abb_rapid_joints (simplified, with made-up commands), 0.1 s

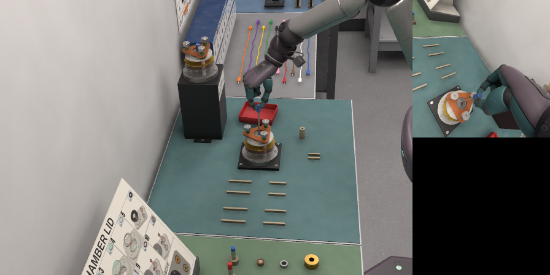R joints -6 32 -31 100 70 49 -100, 571 -53 202, 2 3 -100, 83 56 3, 1, tips 15 35 124, 16 58 125, 7 45 62, -10 43 55, -22 42 51. Torso joints 752. Base. Camera 308 1378 1180, 23 -77 -60, -97 -23 -8
MoveAbsJ [-5.5,32.0,-30.7,100.0,70.0,49.4,-99.7], v10, fine, tool0;
g_MoveTo 1.2;
Set_thumb [14.9,35.1,124.1];
Set_index [15.9,57.5,125.0];
Set_middle [6.7,45.0,62.2];
Set_ring [-10.0,43.3,55.5];
Set_little [-21.9,42.1,50.5];
Set_torso [752.1];
Set_base [0.0,0.0,0.0];

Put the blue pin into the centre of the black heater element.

MoveAbsJ [-6.9,32.5,-32.2,99.9,70.3,49.5,-99.7], v60, fine, tool0;
g_MoveTo 0.0;
Set_thumb [16.9,48.8,119.8];
Set_index [17.9,45.6,120.5];
Set_middle [6.7,45.0,62.1];
Set_ring [-10.1,43.6,55.3];
Set_little [-21.5,42.1,50.5];
Set_base [-0.1,0.1,0.0];
